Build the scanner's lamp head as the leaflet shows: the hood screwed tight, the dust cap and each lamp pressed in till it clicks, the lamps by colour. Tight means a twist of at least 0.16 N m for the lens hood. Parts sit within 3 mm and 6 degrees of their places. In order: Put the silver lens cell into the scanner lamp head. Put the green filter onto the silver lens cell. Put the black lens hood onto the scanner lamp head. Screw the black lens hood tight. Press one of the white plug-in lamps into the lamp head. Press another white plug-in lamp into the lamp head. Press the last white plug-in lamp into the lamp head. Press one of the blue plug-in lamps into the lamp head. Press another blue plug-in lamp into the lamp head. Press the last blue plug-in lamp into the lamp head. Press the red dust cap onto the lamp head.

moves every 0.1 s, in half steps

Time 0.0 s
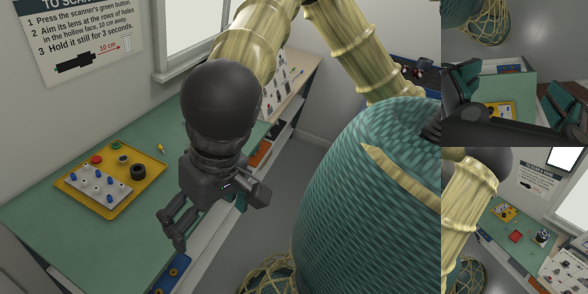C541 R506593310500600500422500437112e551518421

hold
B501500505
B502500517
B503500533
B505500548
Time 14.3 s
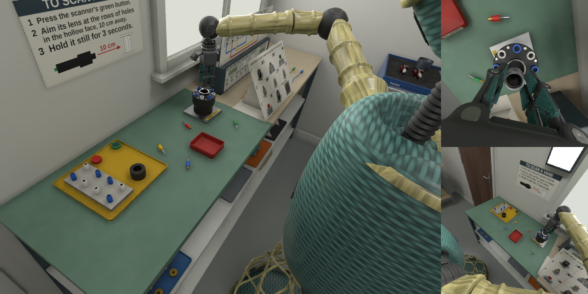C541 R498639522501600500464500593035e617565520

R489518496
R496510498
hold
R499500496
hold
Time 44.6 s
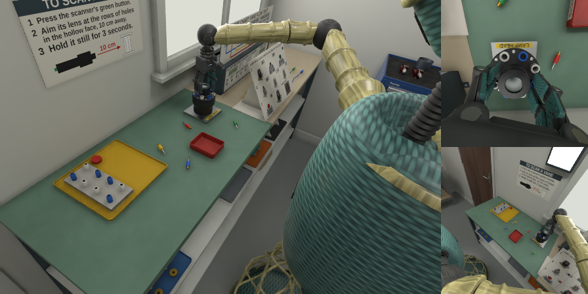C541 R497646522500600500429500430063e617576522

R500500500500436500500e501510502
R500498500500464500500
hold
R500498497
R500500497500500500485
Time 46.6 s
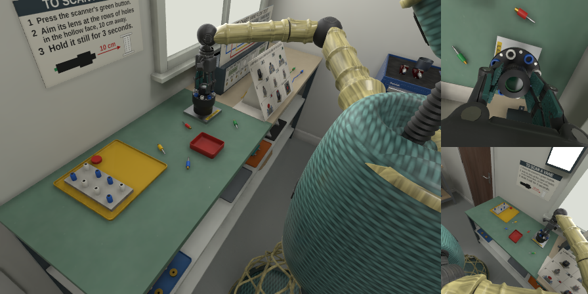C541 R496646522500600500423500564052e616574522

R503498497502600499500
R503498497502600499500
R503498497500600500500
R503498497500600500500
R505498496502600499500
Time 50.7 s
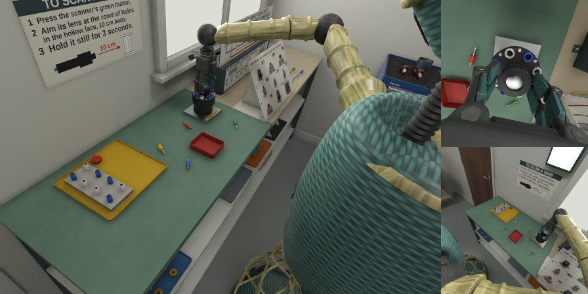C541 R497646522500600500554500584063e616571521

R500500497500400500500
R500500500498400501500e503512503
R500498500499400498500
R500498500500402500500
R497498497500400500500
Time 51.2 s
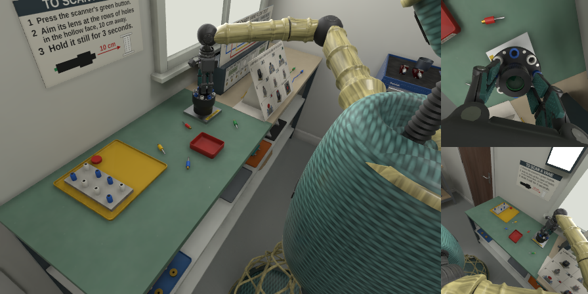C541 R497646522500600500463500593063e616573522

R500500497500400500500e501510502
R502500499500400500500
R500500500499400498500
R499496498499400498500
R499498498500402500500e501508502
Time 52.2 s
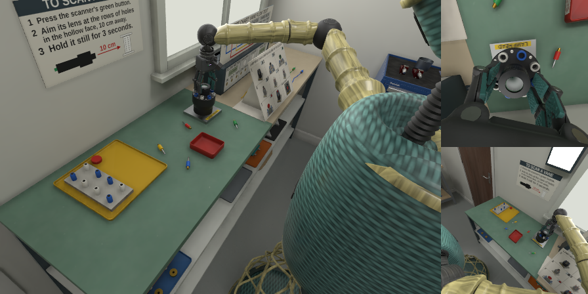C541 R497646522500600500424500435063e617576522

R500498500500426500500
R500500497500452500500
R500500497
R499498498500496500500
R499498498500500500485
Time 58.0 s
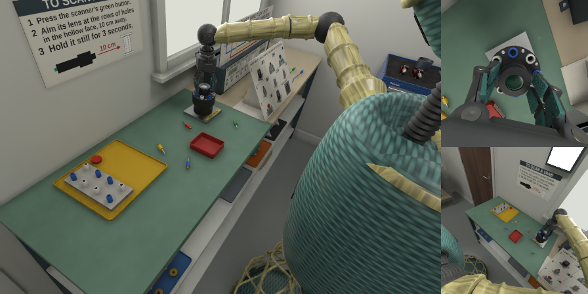C541 R497646522500600500594500535062e616569521

R500500500500400500500
R500498500500400500500
R500498497500400500500
R500498497500402500500
R499500498500402500500
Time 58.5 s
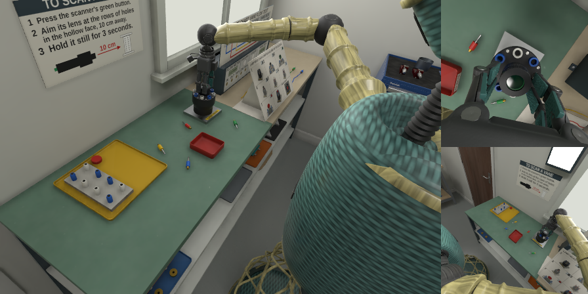C541 R497646522500600500527500596062e616572521

R500500500499400498500e503514503
R500498500499400498500
R499500498498402501500
R500500497498402501500
R502498499500400500500
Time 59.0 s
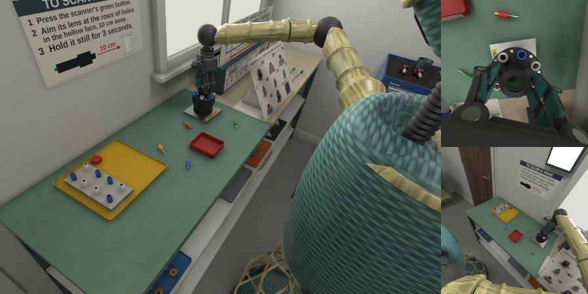C541 R497646522500600500438500578062e616574522

R500498500500400500500
R499498498500400500500
R499498498500402500500e498508501
R500498497500400500500
R502500499500400500500
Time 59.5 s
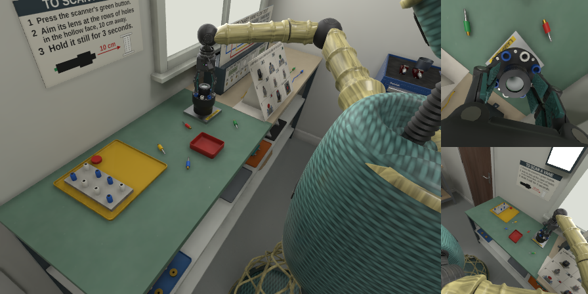C541 R497646522500600500400500495062e617575522

R499500498500402500500
R499500498500402500500
R499498498500400500500e501508502
R500498497500412500500
R500500497500428500500
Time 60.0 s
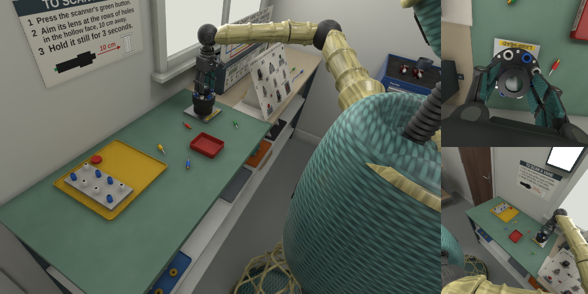C541 R497646522500600500440500420062e617577522

R499500498500456500500
R499498498500482500500
hold
R502498499500502500486
hold
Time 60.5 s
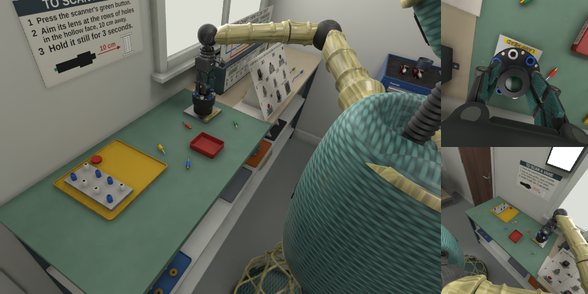C541 R497646522500600500452500413053e617577522

hold
R499500498
R499500498502502499500
R499500498502528499494
R499500498500560500500
R500500497500582500500e500502500
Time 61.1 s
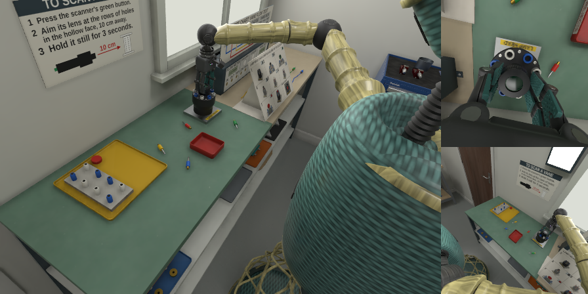C541 R497646522500600500433500425052e617576522

R500500497500594500500
R500500497500598500500
R500500497500600500500
R502500499500600500500
R502500499500600500500e500498500
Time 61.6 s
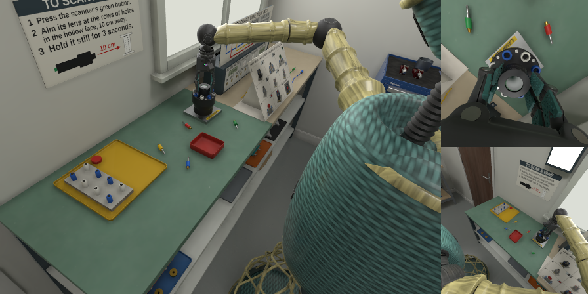C541 R497646522500600500400500508052e616575522

R502498499502600499500
R502498499502600499500
R503498497502598499500
R503498497500598500500e503500500
R503498497500600500500
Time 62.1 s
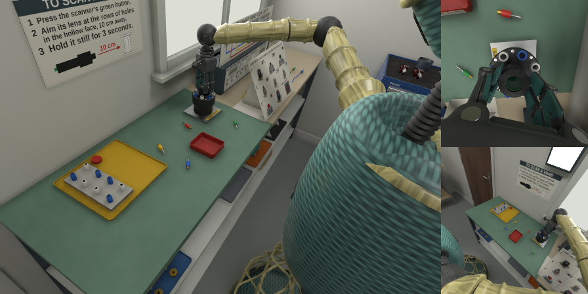C541 R496646522500600499448500585052e616574522

R503498497502600499500
R503498497502598499500
R502498496502598499500
R503498495502600499500e502496499
R503498495502600499500
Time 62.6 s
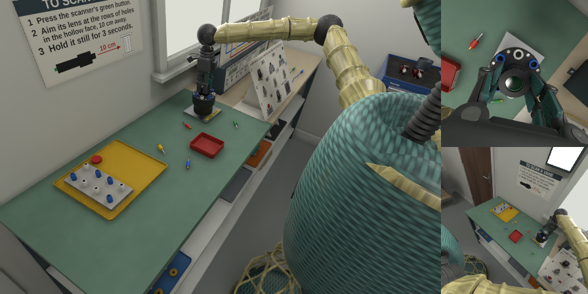C541 R496646522500600499539501592052e616572521

R503498495502600499500
R503498495502598499500
R503498495502598499500
R502498496500598497500e497496500
R502498496499590498500
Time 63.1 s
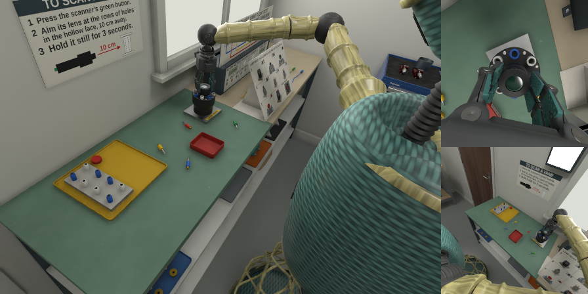C541 R497646522499600500595501532052e616570521

R502498496500578500500
R502498496502566499500
R501498494500554500500
R501498494499542498500
R502498496499534498500
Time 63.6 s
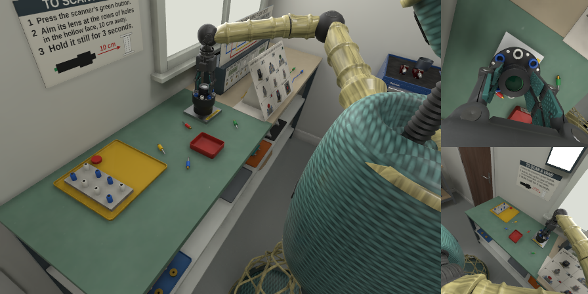C541 R497646522500600500594500466052e616568521

R502498496500528500500
R502498496500522500500
R502498496500514500500
hold
hold
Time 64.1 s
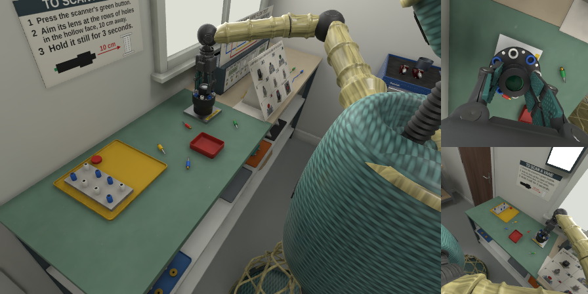C541 R497646522500600500587500451052e615568520

R500498497500500500514
hold
hold
R500500500
hold
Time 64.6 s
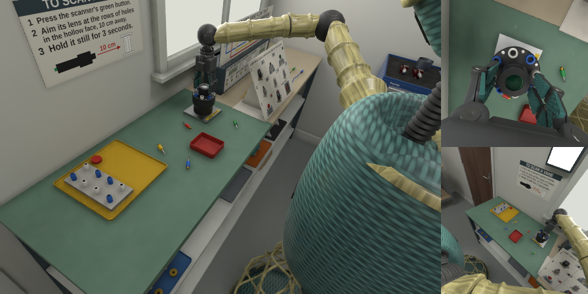C541 R497646522500600500587500451066e615568520

hold
hold
R500480497
R500458497
R496436493500496500500
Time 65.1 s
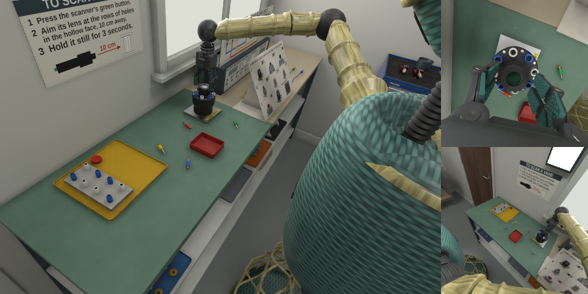C541 R497640522500600500587500452066e616566520

R490430482500492500500e496484495
R477442451500488500500
R466468422499484498464
R456488404502482499500
R454502398500482500500
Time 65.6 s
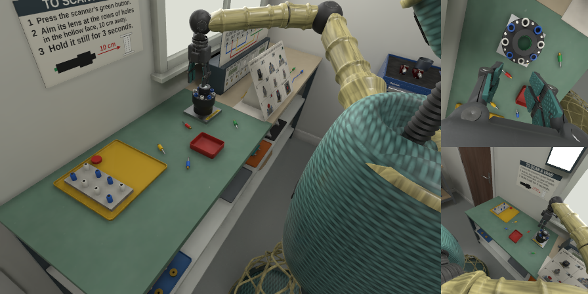C541 R488630504500600501593500464040e609560518

R457508398500484500500
R458510400500484500500e437488487
R455510399498482501500
R454508398497482500500
R457508398499482498500
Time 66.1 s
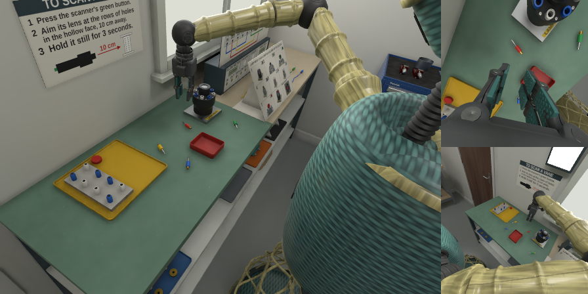C541 R477633476500600500598500480030e591555514

R457508398500482500500
R455508399498484501500e429490474
R455508399498484501500e424496472
R455508399498482501500e423496468
R455508399498482501500e422496463
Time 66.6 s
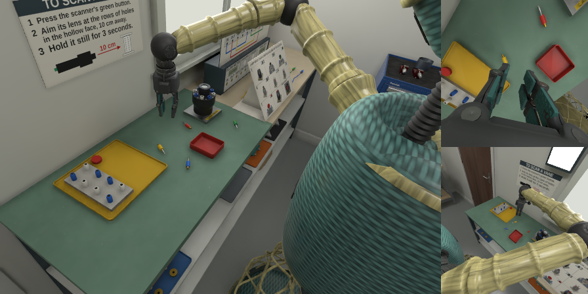C541 R464635449500600500600500496030e570552505

R455508399500484500500e421496459
R455508399498484501500
R455510399498482501500
R457508398498482501500
R457508398500482500500
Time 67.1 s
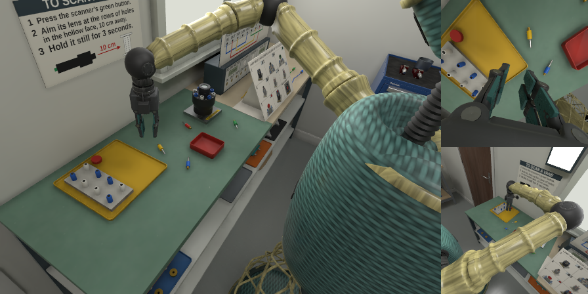C541 R452638421500600500599500512030e548551492

R455508399500482500500e424508443
R455510399500484503500
R456512401500484503500
R460524406498482501500
R463542411498482501500
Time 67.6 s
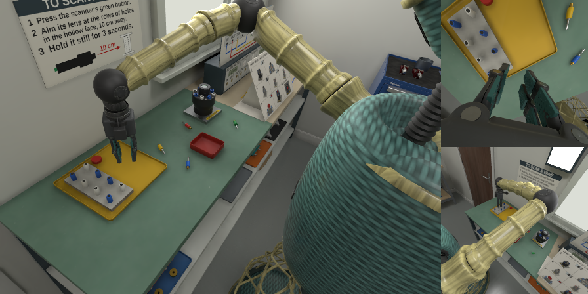C541 R441642394500600500596500529030e528553475

R469562435498484501500
R481574459500484500500e459548472
R492570481498486501500
R498558494500490503500
R500540500501494502500
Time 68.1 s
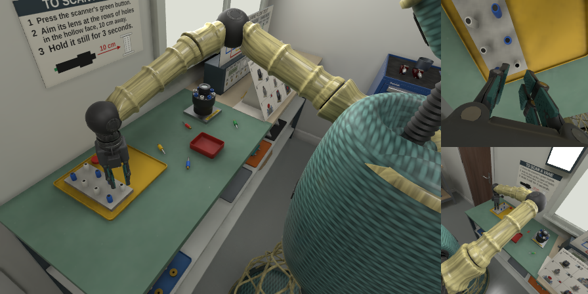C541 R437659386500600500592500540030e517564467

R502524499
R500512500
hold
hold
hold
hold
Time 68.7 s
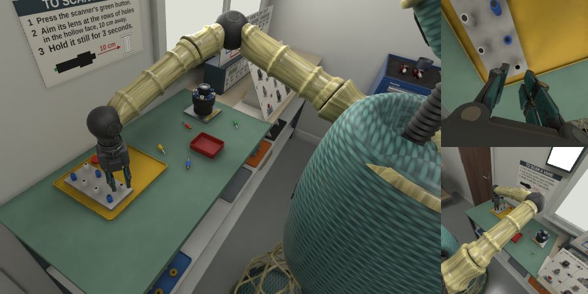C541 R437662386500600500591500541030e517565467

hold
hold
R501500502
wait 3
R502514499
R502530499
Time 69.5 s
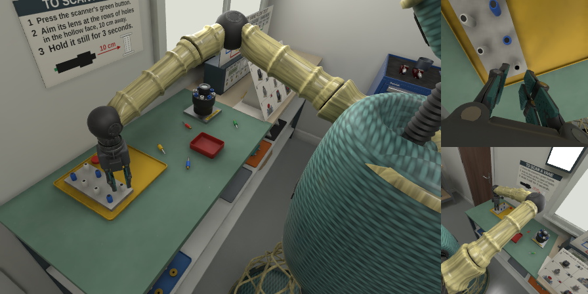C541 R437663386500600500591500541030e517566467

R502542499
R500542500
R500528500
R500516500
hold
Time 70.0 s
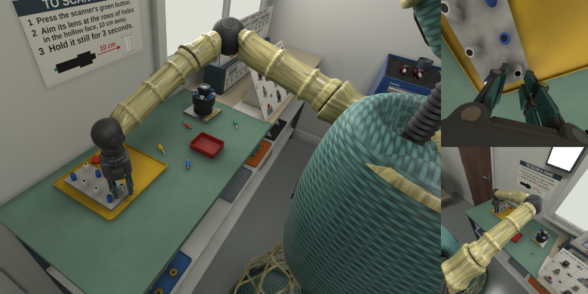C541 R437672386500600500591500541030e515570466

hold
R500500500498500501470
hold
R500500500500500500500
hold
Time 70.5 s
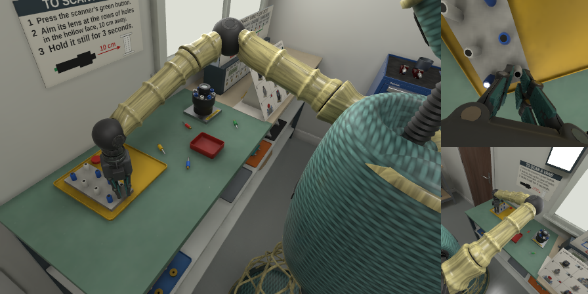C541 R437672386500600500591500541015e515570467

hold
hold
R500486500
R500470500
R502450499
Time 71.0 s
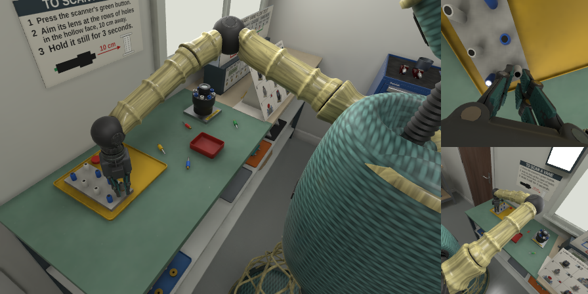C541 R437669386500600500591500541015e516569467

R503436500
R502418506500504500500e519464510
R507406515500506500500
R518408537499510498500
R529422559500512497500
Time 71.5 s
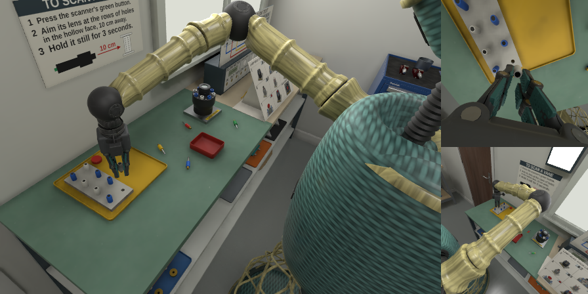C541 R439647390499600500593501536015e523557471

R538446580502512499500
R543468592500512500500
R545480598499514498500
R548484601500514497500e575496565
R548486598502514499500e577498561
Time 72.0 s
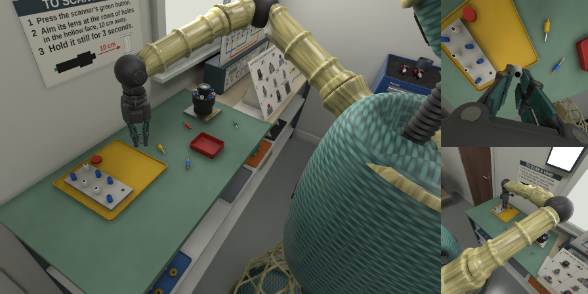C541 R451638415499600499597501525015e542552488

R545486598502512499500e579500557
R546484599502512499500
R546484599500514497500
R548486598502514499500
R547486597500512500500
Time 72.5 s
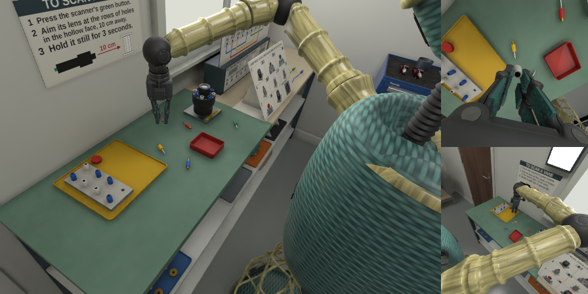C541 R463634442500600500599500512015e565551502

R547484597500512500500e583512543
R546484599502514499500e582514539
R546484599502514499500
R544484596502512499500
R545484598502512499500
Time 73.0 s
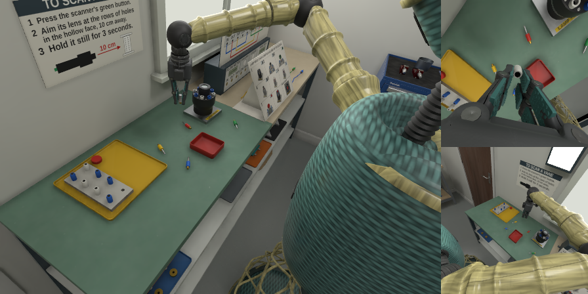C541 R476629469499600500600501501015e588554512

R545484598502514499500
R547484597502514499500e572520521
R547486597502512499500
R545492598500512500500
R543502592500512500500
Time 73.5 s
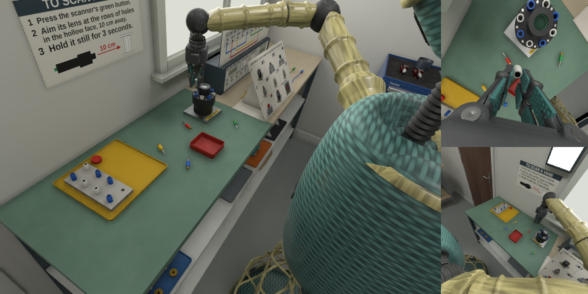C541 R489626496499600499599501488015e608559518

R532534567502510499500
R519562539502508499500
R507568515
R500556503
R500538497
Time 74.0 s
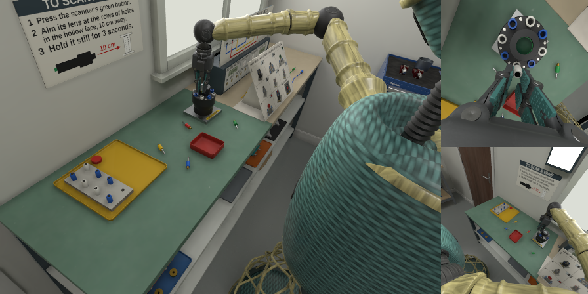C541 R494639507500600500598500482015e613565520

R500522497e498516504
R499508498e500510503
hold
hold
hold
hold
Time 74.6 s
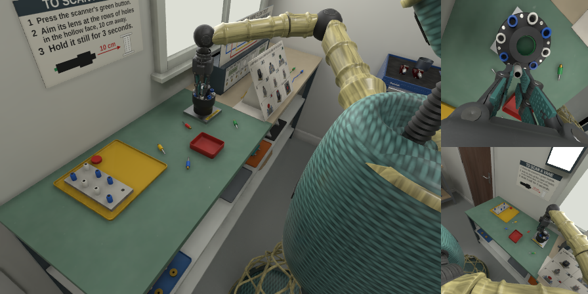C541 R494643507500600500598500482015e612567520

hold
R500500497
hold
hold
R499498498
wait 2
R500502497
R502504499
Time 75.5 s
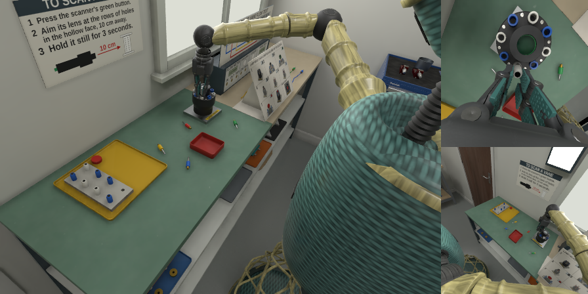C541 R494643506500600500598500482015e612567520

R502506499
R502508499
R499510498
R499510498
R499512498
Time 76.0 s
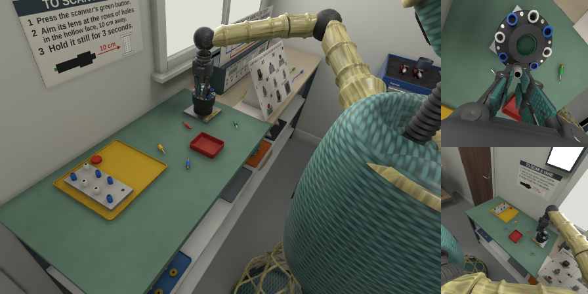C541 R494645507500600500598500482015e612567520

R499514498
R499516498
R500518500
R500522500
R500524500
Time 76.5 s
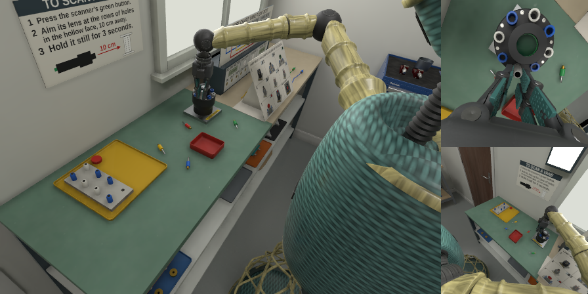C541 R494646506500600501598500482015e612568520

hold
hold
R499510498
R499504498
R499500498
R499496498
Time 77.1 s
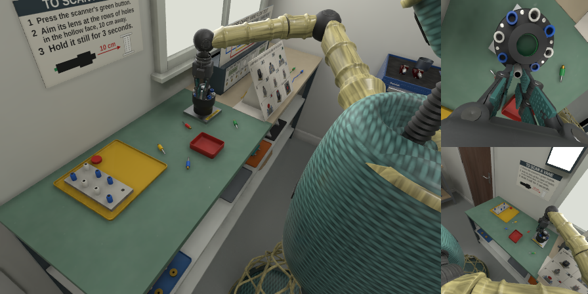C541 R494646507500600500598500482015e612568520

hold
hold
R499496498500500500510
R499498498500500500506
hold
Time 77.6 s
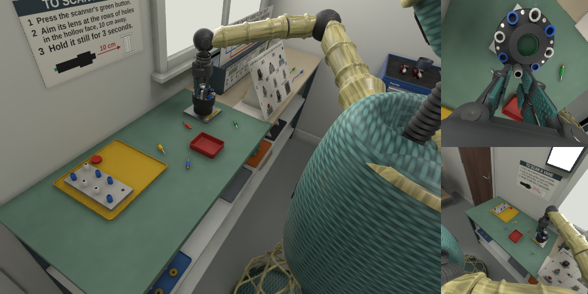C541 R494646506500600500598500482022e612568520

hold
hold
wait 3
R502480499
R500460497
R496440493500496500500
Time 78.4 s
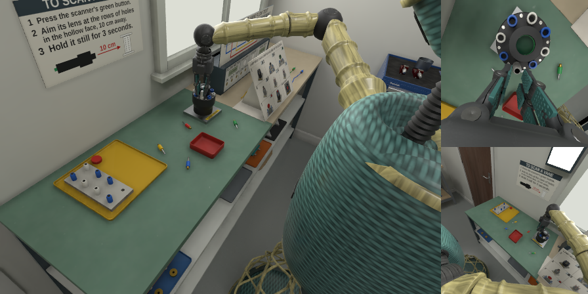C541 R494642507500600500598500482022e613566520

R489434483500488500500
R473444455502482499500e472478492
R457466427502478499508
R445488413500476500500
R444502408500478500500
